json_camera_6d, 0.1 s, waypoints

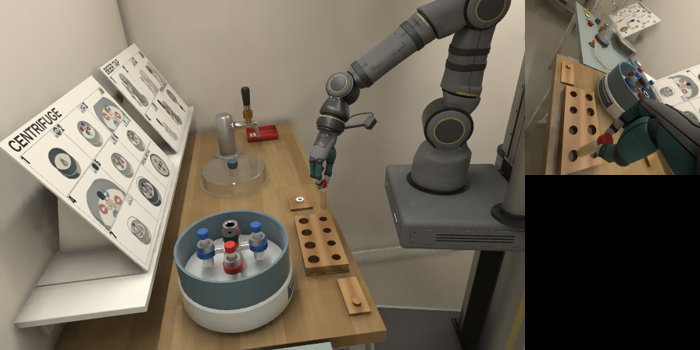R 139 16 866, 9 88 47, -66 41 -64, 7, tips 13 25 105, 13 51 106, 6 37 53. Base. Camera 563, -9 -88 -47
{"arm": {"position": [0.139, 0.016, 0.866], "rotation": [0.750, 0.256, -0.609, -0.655, 0.407, -0.636], "gripper": 0.007, "thumb": [0.013, 0.025, 0.105], "index": [0.013, 0.051, 0.106], "middle": [0.006, 0.037, 0.053]}, "base": [0.000, 0.000, 0.000]}

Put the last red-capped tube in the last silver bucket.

{"arm": {"position": [0.135, -0.010, 0.851], "rotation": [0.750, 0.250, -0.612, -0.655, 0.409, -0.636], "gripper": 0.000, "thumb": [0.014, 0.036, 0.102], "index": [0.015, 0.040, 0.103], "middle": [0.005, 0.037, 0.053]}, "base": [0.000, 0.000, 0.000]}
